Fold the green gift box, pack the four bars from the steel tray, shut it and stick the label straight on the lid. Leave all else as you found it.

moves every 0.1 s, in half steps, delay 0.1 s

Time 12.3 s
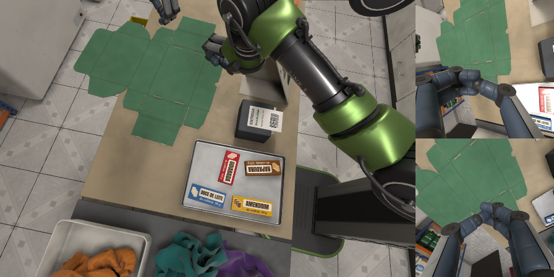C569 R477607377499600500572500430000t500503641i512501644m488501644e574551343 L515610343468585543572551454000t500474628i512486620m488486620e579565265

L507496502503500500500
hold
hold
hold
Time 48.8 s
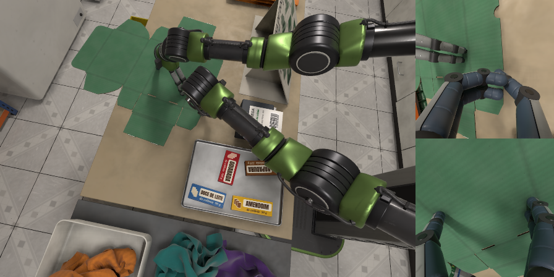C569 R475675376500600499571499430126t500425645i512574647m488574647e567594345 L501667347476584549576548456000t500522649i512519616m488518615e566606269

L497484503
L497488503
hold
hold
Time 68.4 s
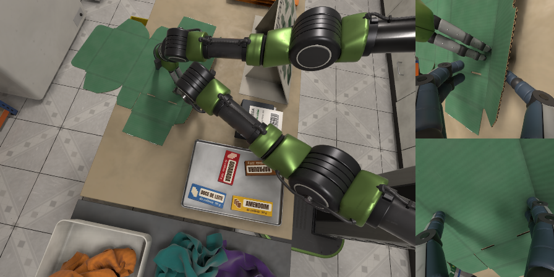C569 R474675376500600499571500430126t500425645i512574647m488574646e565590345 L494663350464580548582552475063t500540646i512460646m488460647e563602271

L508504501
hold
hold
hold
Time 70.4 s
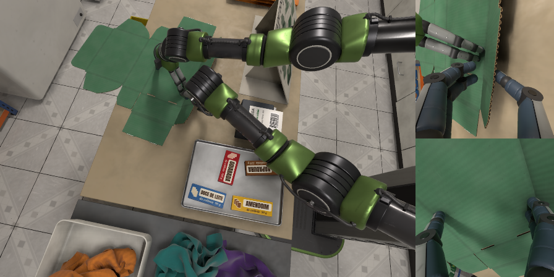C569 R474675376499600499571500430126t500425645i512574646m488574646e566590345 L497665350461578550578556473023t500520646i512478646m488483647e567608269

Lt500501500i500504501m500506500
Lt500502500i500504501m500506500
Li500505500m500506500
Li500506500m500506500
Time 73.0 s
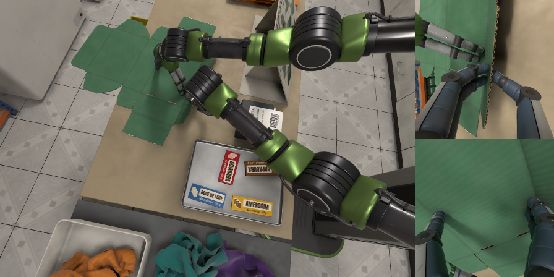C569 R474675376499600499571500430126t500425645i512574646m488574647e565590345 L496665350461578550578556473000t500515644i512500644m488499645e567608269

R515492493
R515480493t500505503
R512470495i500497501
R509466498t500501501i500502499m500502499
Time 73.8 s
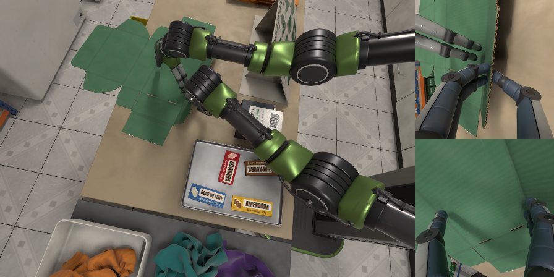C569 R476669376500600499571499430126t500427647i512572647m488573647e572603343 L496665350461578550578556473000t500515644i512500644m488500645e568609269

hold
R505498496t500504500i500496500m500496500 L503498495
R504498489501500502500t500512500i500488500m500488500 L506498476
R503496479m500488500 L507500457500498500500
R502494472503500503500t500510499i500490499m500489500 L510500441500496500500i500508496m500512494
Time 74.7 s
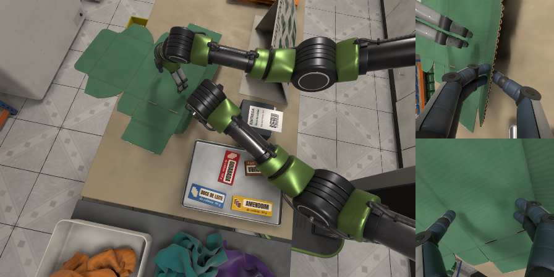C569 R476669371499600500571501430092t500444645i512554647m488553646e574606340 L497665339460578549578556474000t500515644i512501644m488499646e572619261

R502496475t500512500i500488500m500488500 L511500440
R503496473503500503500t500512500i500488500m500488500 L513500441499494498500i500506497m500514493
R504494470t500512500i500488500m500488500 L514500443
R504496470503500503500t500512500i500488500m500488500 L511500443500494500500
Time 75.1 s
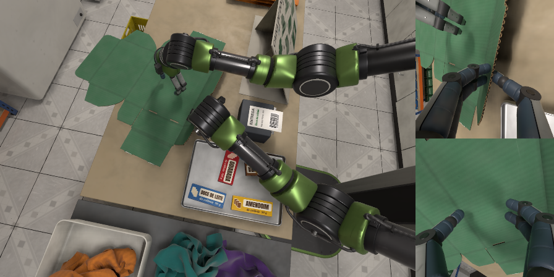C569 R476669367497600502572503431063t500459646i512540647m488539647e575609338 L499665329459578548579556477000t500515644i512501644m488499646e576625254

R502498472503498503500t500512500i500488500m500488500 L510500441
R502500472504498502500t500512500i500488500m500488500 L510500441500494500500
R501498473t500513500i500488500m500488500 L508500445
R501496480501500502500t500509500m500493500 L507500462t500488496m500515492
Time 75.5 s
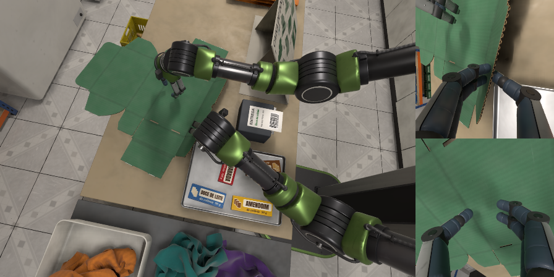C569 R476669362495600504572506431034t500474646i512526647m488524647e577611335 L501665318458578547580556479000t500515644i512501644m488498646e580630247

Rt500508497i500494498m500494498
Rt500503500i500497500m500497500
Rt500506498i500496499m500496499
Rt500514494i500489496m500489496
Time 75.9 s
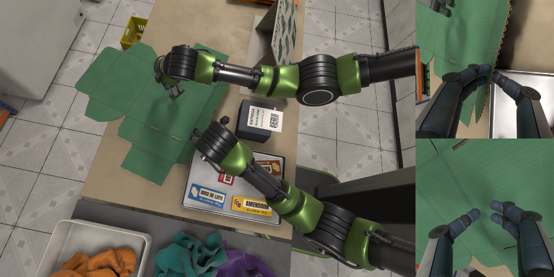C569 R476668359495600504572507431015t500484644i512517646m488516646e577612334 L502665313457578546580556479000t500515644i512502644m488498646e581632245

Rt500501500i500499500m500499500 Li500505498m500516491
Rt500506498i500494498m500494498 L502500499
R503500500t500492504i500503503m500504503
R501500502
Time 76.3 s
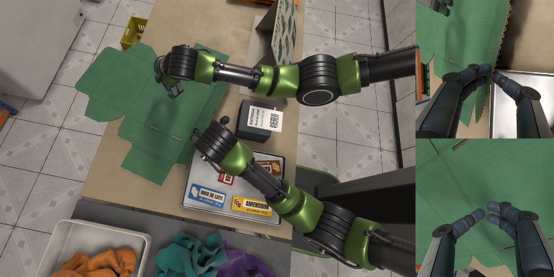C569 R476668359495600504572507431003t500491643i512511645m488511645e577612334 L502665313457578546580556479000t500515644i512502644m488498646e581632245

Rm500504502
hold
Ri500501500
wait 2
L503500497500494500500
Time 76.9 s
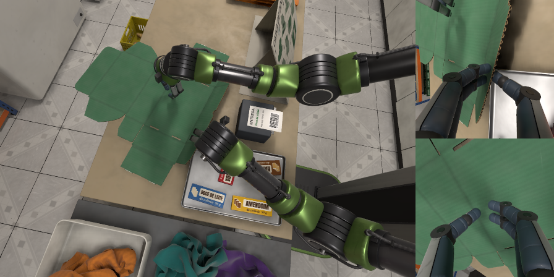C569 R475669360495600504572507431012t500485645i512514647m488514647e577612334 L502665313457578546580556479000t500515644i512502644m488498646e581632245

L504498499500488500500
L504498499500486500500
L504498499500486500500i500504498m500517490
L504498499502486499500
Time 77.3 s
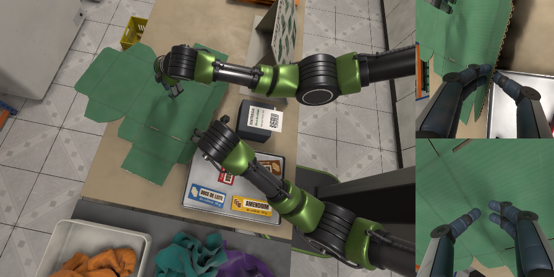C569 R475669360495600504572507431012t500485645i512514647m488514647e577612334 L502665313455578544581556483000t500516644i512502644m488498646e582633245

L504498499502486499500
L504498499500484500500
L503498497500484500500
L504500499500486500500
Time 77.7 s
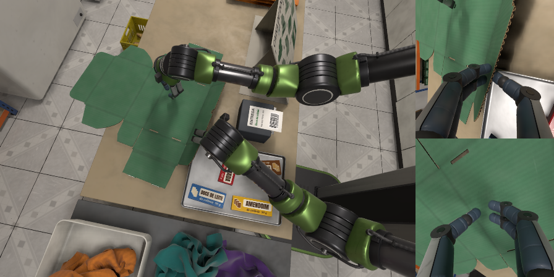C569 R475669360495600504572507431012t500485645i512514647m488514647e577612334 L502665313452578540582556491000t500516644i512502644m488498646e584633245

L504500499500486500500
Li500503499m500518489
L502498499
hold
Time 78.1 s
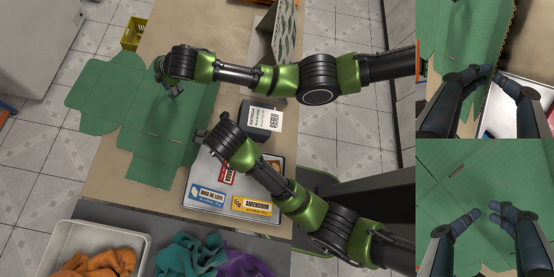C569 R475669360495600504572507431012t500485645i512514647m488514647e577612334 L503665313449578536583556497000t500516644i512502644m488498646e585634245

hold
hold
hold
hold
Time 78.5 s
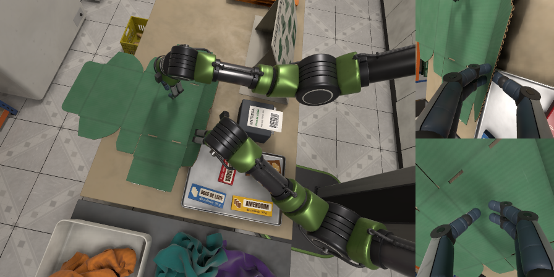C569 R475669360495600504572507431012t500485645i512514647m488514647e577612334 L502665313448578536583556497000t500516644i512502644m488498646e585634245

L502496499
hold
hold
L502498499
hold
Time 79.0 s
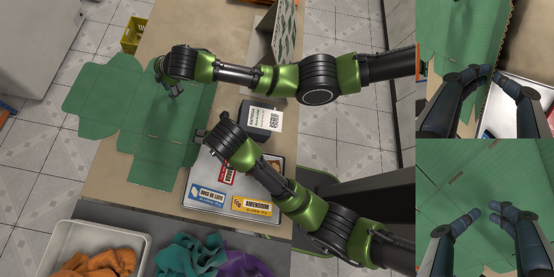C569 R475669360495600504572507431012t500485645i512514647m488514647e577612334 L502665313448578536583556497000t500516644i512502644m488499646e585634245

hold
R502506499
R500514500
R498520501
R498520501
R500516500
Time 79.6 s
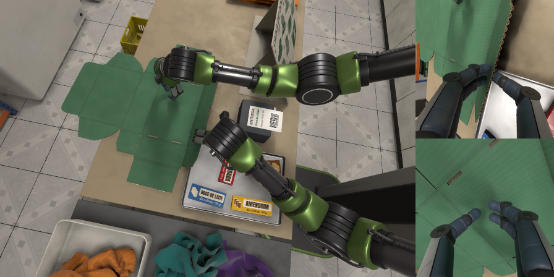C569 R475671360495600504572507431012t500485645i512514647m488514647e576611334 L502665313448578536583556497000t500516644i512502644m488499646e585634245

R500512500
R503510500
R504510499
R504512499
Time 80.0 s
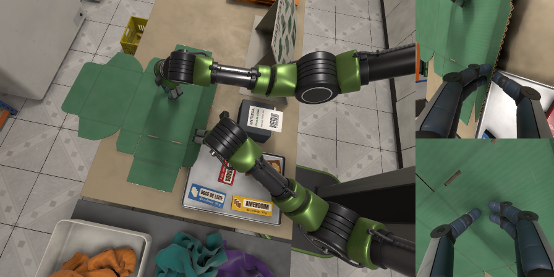C569 R475674360495600504572507431012t500485645i512514647m488514647e576610334 L502665313448578536583556497000t500516644i512502644m488498646e585634245

R504514499
R503514500
hold
Rm500501501
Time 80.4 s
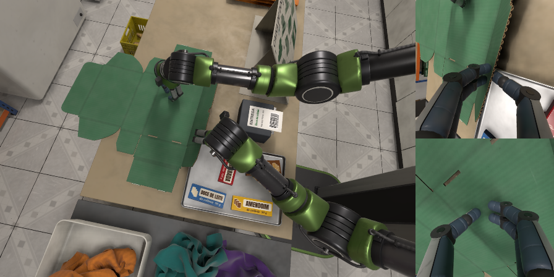C569 R475674360495600504572507431011t500485645i512514646m488513646e575610334 L503665313448578536583556497000t500516644i512502644m488498646e585634245

Rm500501501
hold
L500498500
L497496500500508500500
L493494501500516503500
Ri500500502 L490494501500522506500
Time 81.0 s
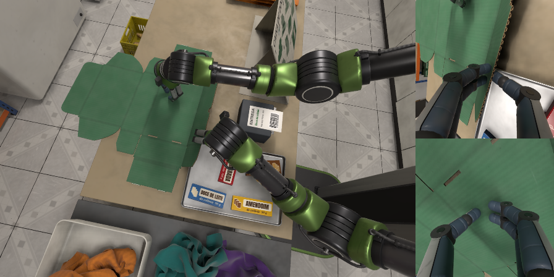C569 R475674360495600504572507431012t500485645i512514646m488514646e575609334 L502665313449578536583556496000t500516644i512502644m488499646e584633245

Rm500502502 L487494500500522506500
L480492504498516504500
L477490507
R506516500i500502502 L480492507
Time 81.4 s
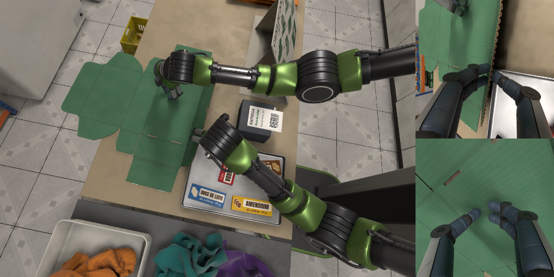C569 R474674360495600504572507431011t500485645i512513646m488513646e575609334 L500664314452576543580559485000t500515644i512501645m488500645e582632245

Lt500489496i500506497m500515491
Rm500504502
Ri500504502
hold
Ri500505502m500505502 L497500503500498500500t500492497i500505497m500511494
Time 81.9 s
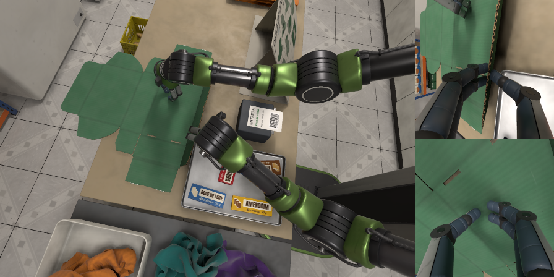C569 R474674360494600504572507431010t500485645i512512646m488512646e575609334 L498662314452577543579559484000t500515644i512500645m488501645e580631246

L488494505500494497500t500497499i500502499m500504498
Ri500506502m500506502 L481488509500490497500t500501500i500499500m500499500
L475482511500486497500t500502500i500498500m500498500
L474482512500488497500t500503500i500497500m500497500
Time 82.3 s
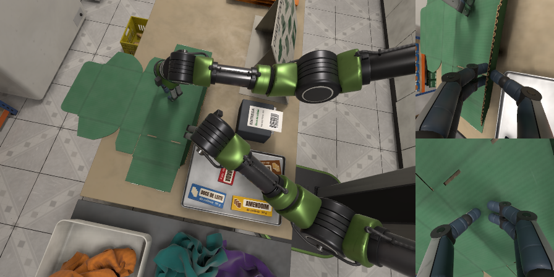C569 R474674360494600504572507431011t500485645i512513646m488513646e575609334 L496661315452577541581557487001t500517644i512499645m488500645e578629247

Ri500506502 L469482513499498498500t500503500i500495500m500496500
Rm500506502 L466486513497510503500t500512500i500480501m500479501
L465490512495518507500t500517500i500477501m500476501
Ri500506502 L466498513495520507500t500516500i500481501m500480501
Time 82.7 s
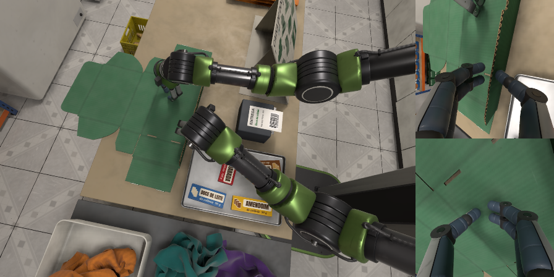C569 R474674360494600504572507431011t500485645i512513646m488513646e575609334 L490659317452578540581557486024t500529645i512487646m488488646e574625250

L469504513494516505500t500512500i500489501m500489501
L471506512494510502500
Ri500507502 L474508509494504502500t500501500i500498500
Ri500507503 L475510508494502502500t500497501
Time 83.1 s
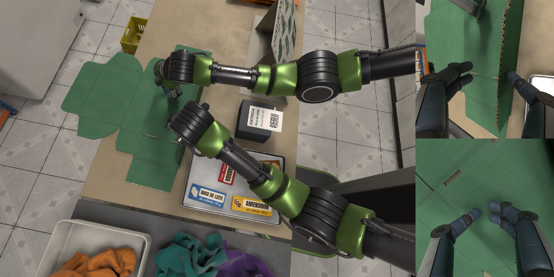C569 R474674360494600504572507431011t500485645i512513646m488513646e575609334 L485659319454579542578558476055t500545645i512473647m488473647e569620253

L477514507494500502500t500495501m500499500
Rm500506503 L480516504495500504500t500493501
L487514503t500493501
Ri500507503 Lt500493500
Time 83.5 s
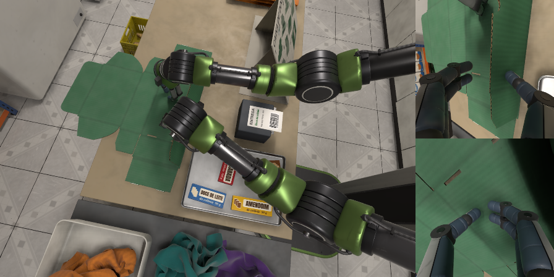C569 R474674360494600504572507431011t500485645i512513646m488514646e575609334 L482661320454580539577558474052t500542645i512472646m488472647e566616255

Lt500493500
Ri500508503m500507503 Lt500493500
hold
Lt500494500
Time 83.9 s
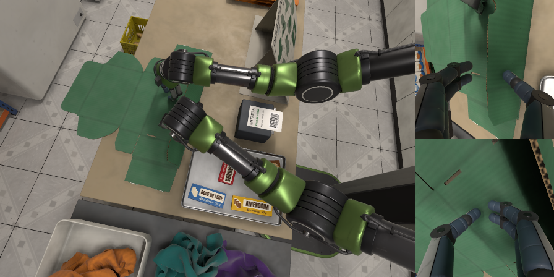C569 R474674360494600504572507431012t500485645i512514647m488514647e575609334 L481661320453579539577558474049t500538646i512472646m488472647e565616255

Rm500507502
hold
Lt500495499
hold
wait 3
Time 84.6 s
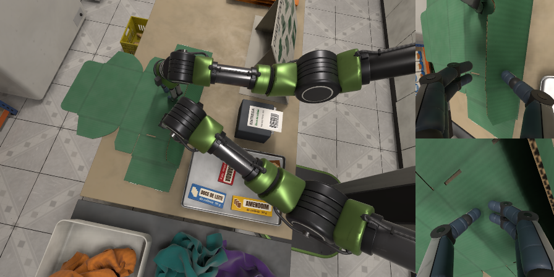C569 R474674360494600504572507431012t500485645i512514646m488514647e575609334 L481661320453579539577558474046t500536645i512472646m488472647e565616255

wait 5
Lt500497500
Ri500508503
hold
hold
hold
hold
Lt500497500
hold
hold
L496504501
R507518499 L494506502
L494508502
R509518498 L494508502t500498500
